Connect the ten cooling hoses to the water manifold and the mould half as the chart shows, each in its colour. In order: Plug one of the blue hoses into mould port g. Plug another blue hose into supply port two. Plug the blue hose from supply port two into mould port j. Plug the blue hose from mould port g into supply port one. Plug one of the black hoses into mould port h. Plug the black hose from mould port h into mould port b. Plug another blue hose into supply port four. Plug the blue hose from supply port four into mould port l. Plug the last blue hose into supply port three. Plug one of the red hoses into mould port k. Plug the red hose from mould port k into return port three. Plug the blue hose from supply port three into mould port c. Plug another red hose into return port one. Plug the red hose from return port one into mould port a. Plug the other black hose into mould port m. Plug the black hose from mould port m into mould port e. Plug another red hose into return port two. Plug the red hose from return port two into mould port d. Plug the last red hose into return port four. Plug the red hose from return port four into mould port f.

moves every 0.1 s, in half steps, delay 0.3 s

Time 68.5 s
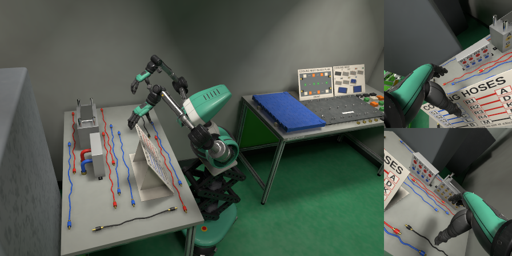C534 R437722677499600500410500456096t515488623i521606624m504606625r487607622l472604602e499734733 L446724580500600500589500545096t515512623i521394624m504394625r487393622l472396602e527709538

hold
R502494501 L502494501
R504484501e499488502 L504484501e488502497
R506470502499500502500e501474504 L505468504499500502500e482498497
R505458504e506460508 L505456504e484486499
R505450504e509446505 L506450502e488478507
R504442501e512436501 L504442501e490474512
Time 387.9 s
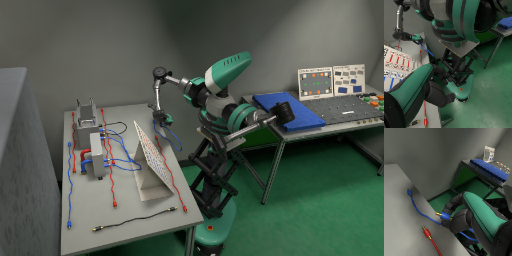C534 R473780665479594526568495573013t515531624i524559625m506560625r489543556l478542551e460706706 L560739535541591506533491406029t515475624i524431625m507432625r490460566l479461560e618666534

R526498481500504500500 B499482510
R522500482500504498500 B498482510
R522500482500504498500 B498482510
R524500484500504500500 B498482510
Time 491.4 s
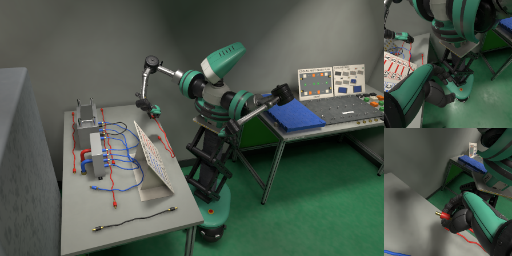C534 R451767670484595528579495561013t515531624i524559626m507560625r489543556l478542551e448689713 L575739571539591513550491414029t515475624i524431625m507432625r490460566l479461560e633666581

R417500514500460500500e506484489
R417502514500460500500e505486491
R417500514500460502500e507482491
R415498514500460502500e507484497
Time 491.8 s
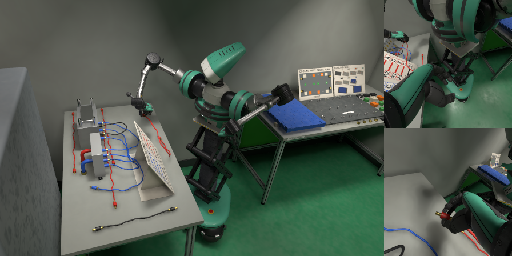C534 R433766673477595523559495581013t515531624i524559625m507560625r489543556l478542551e450683709 L575739571539591513550491414029t515475624i524431625m507432625r490460566l479461560e633666581

R417500514500460502500
R417500514500460502500
R417500516500460502500
R415502516500460502500
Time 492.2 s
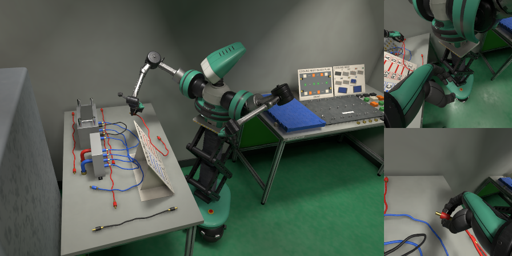C534 R416766676472595515535495594013t515531624i524559625m507560625r489543556l478542551e451681709 L575739571539591513550491414029t515475624i524431625m507432625r490460566l479461560e633666581

R417508516500460502500
R419520514500460502500
R421542513500462502500
R425564513500462500500
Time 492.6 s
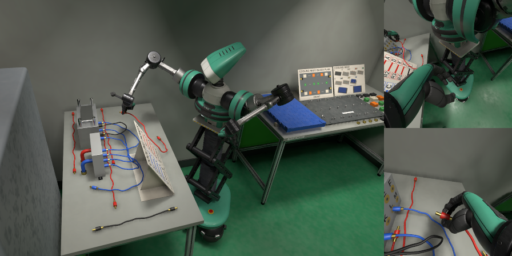C534 R399767679468595507507496600013t515531624i524559625m507560625r489543556l478542551e451682711 L575739571539591513550491414029t515475624i524431625m507432625r490460566l479461560e633666581

R435584513500464500500
R446592510500468502500
R460580508500476502500
R471558504500482502500
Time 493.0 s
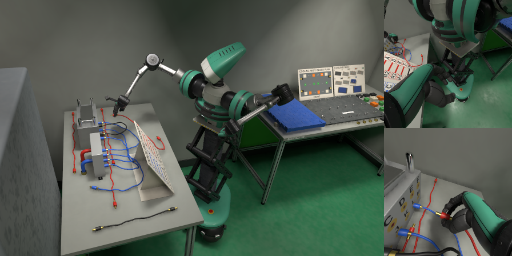C534 R384779681468595498482495598013t515531624i524559625m507560625r489543556l478542551e448688711 L575739571539591513550491414029t515475624i524431625m507432625r490460566l479461560e633666581

R486532500
R496512499
Rt503516495i498491497m499493497
Rt503513496i498492497m499494497
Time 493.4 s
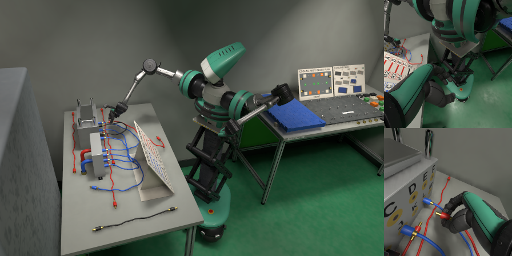C534 R377792682468595495469495595013t515531624i524559625m507560625r489543556l478542551e446694707 L575739571539591513550491414029t515475624i524431625m507432625r490460566l479461560e633666581

hold
hold
Rm499495498
hold
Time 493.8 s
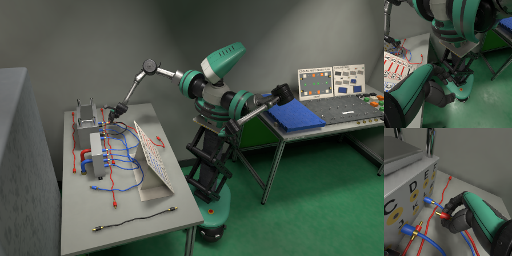C534 R377792682467594494469495595013t516531624i524559626m506560625r489543556l478542551e446694707 L575739571539591513550491414029t515475624i524431625m507432625r490460566l479461560e633666581

R504500503 B501499499
R508500503 B503498499
R510500503 B506498500
R514500504 B508497500
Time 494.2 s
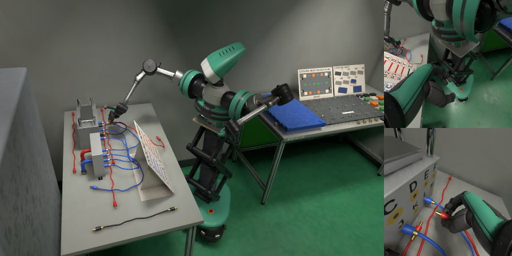C534 R377792683467594494469495595013t516531624i524559626m506560625r489543556l478542551e446694708 L575739571539591513550491414029t515475624i524431625m507432625r490460566l479461560e632666581

R517500507t501513496m500495498 B509496499
R521500509 B510495499
R523500511 B512495500
R527500512e506496525 B513494500
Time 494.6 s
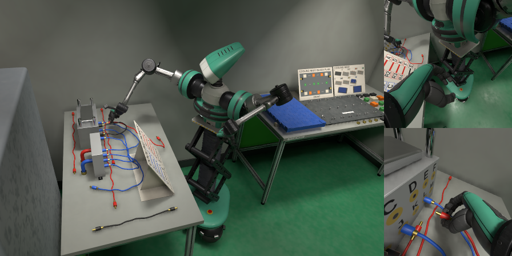C534 R377792682467594494469495595013t516531624i524559626m506560625r489543556l478542551e444693709 L572739569539591513550491414029t515475624i524431625m507432625r490460566l479461560e629666579

R529500510 B514493499
R529500510500498500500 B515493499
R529500512 B515493499
R529500510t500513496 B515493499
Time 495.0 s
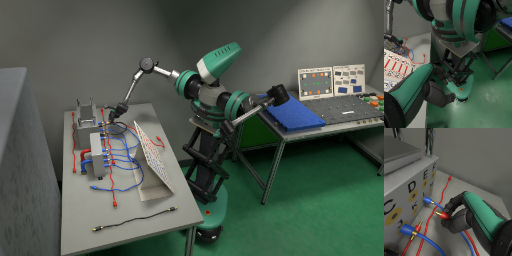C534 R378792683467594494469495595013t516531624i524559625m506560625r489543556l478542551e440692711 L566739567539591513550491414029t515475624i524431625m507432625r490460566l479461560e624666577

R531498510 B515493499
R531500512 B515493500
R529500512 B514494500
R525500510 B513494499
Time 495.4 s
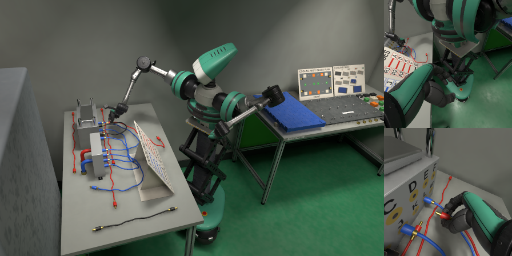C534 R377792683467594494469495595013t515531624i524559625m506560625r489543556l478542551e435691712 L559739564539591513550491414029t515475624i524431625m507432625r490460566l479461560e618666574

R523498509 B512495499
R521498509500500498500 B510495500
R517498506 B509496500
R515500506 B507497499
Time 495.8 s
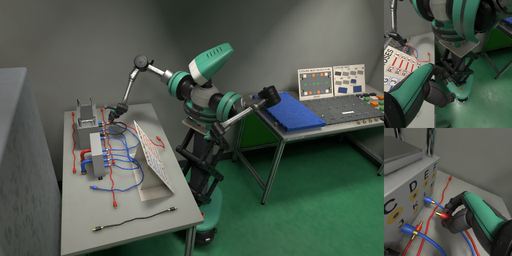C534 R377792683467594494469495595013t515531624i524559625m506560625r489543556l478542551e431689713 L554739562539591513549491414029t515475624i524431625m507432625r490460566l479461560e612666571

R511500506 B505498499
B503498500
hold
hold
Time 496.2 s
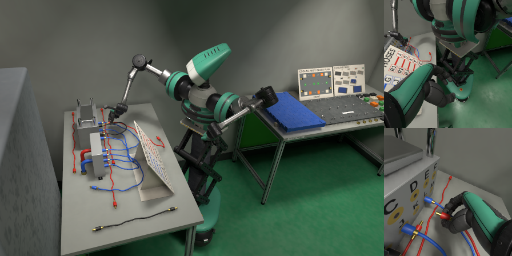C534 R377792683468595494469495595013t515531624i524559625m506560625r489543556l478542551e429688713 L551739560539591513549491413029t515475624i524431625m507432625r490460566l479461560e609666570

hold
hold
hold
R499502490
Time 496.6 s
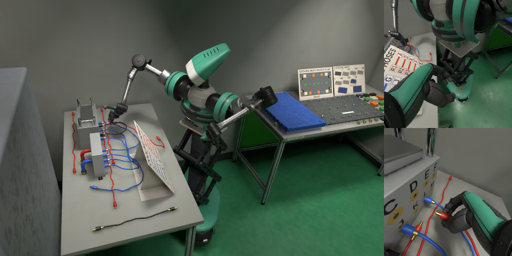C534 R377792683468594494469495595013t515531624i524559625m506560625r489543556l478542551e428688713 L551739561539591513549491413029t515475624i524431625m507432625r490460566l479461560e608666570

R499502482500498500500
R498502486
R499500494
hold
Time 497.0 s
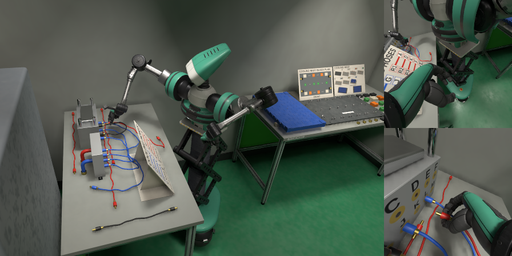C534 R377792681468594494469495595013t515531624i524559625m506560625r489543556l478542551e428689711 L551739561539591513549491413029t515475624i524431625m507432625r490460566l479461560e609666570

hold
R486506496500500502500
R469512490
R458516486500502502500
R454514484500502502500t501515495i498491497m500494497
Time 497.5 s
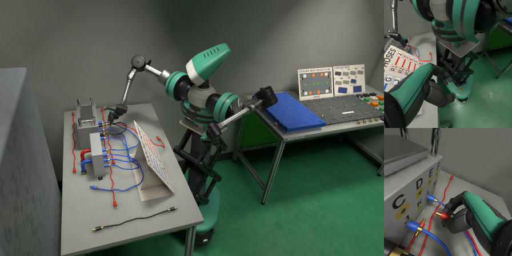C534 R376792680468594494468495595013t515531624i524559625m506560625r489543556l478542551e427690710 L551739561539591513549491413029t515475624i524431625m507432625r490460566l479461560e609666570

R459508486500502502500t501517495i498490497m500493497
R471502490t501519494i498489496
R483500494t501516495i499491496m500494497
R488498496t501513496i499492497m500495498
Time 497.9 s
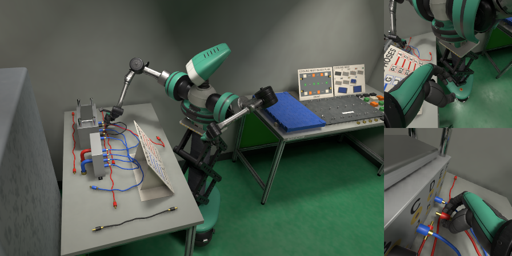C534 R368796677466594495469495595013t515531624i523559625m506560625r489543556l478542551e424693705 L551739560539591513549491413029t515475624i524431625m507432625r490460566l479461560e609666570

hold
hold
hold
R494500499500504502500
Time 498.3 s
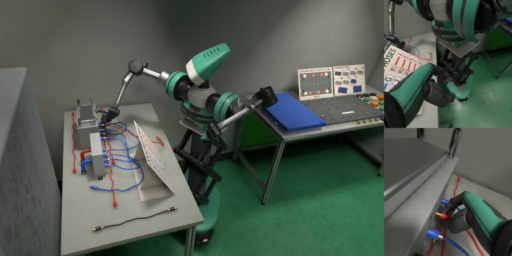C534 R364796676466594494470495595013t515531624i524558625m507560625r489543556l478542551e424694703 L551739561539591513549491413029t515475624i524431625m507432625r490460566l479461560e609666570

R490500497500510502500t502517495i498490497m499493497
R489500494500510500500t503518495m499492497
R487498492t505521493i498490496m499490495
Rt506523492i498489496m500489495
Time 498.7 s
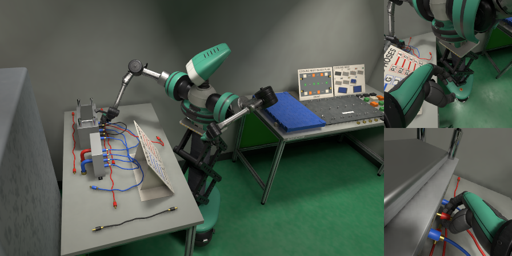C534 R363796676465594495473495596013t513531624i524558625m507560625r489543556l478542551e423695702 L551739561539591513549491413029t515475624i524431625m507432625r490460566l479461560e609666570

R491500495498498502500t507525491i498488495m500488494
hold
R496500497500498500500
hold
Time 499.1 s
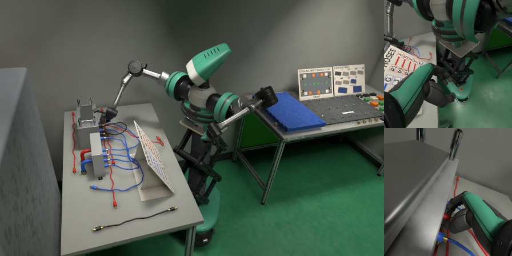C534 R362796675465594496475495597012t513531624i524557625m507560625r489543556l478542551e423695700 L551739561539591513549491413029t515475624i524431625m507432625r490460566l479461560e609666570

hold
hold
R498498500t505522493i497489496m498490496
R502500500t502509497i499495498m499496498
R506500501496506501500t500499500i501500500m501500500
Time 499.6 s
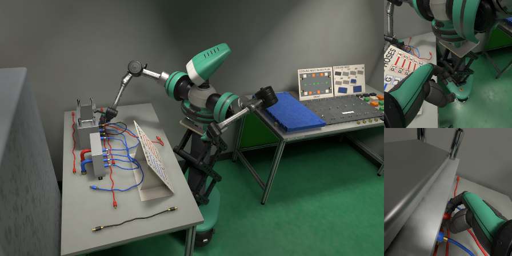C534 R362796675466594496474495596012t514531624i524558625m507560625r489543556l478542551e423695700 L551739561539591513549491413029t515475624i524431625m507432625r490460566l479461560e609666570

R510502503492514503500t500499500i501501500m501501500
R513502506489522507500t499499500i500502500m501502500
R517502508487528508500t499499500i499502500m500503500
R519502509487530508500t500497500i500505500m500505500
